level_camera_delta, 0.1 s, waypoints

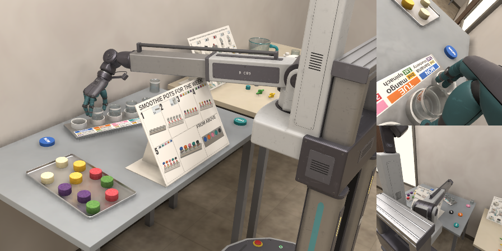R -334 843 1838, 0 100 0, -62 0 -79, 68, tips 15 6 122, 24 89 123, 7 89 123, -9 32 78, -18 32 70. Base. Camera 914, 3 44 90, 100 -6 0

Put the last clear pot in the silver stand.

R500480500501500499504t500498500i499502500m500503500r501500499l500501502 B500500500
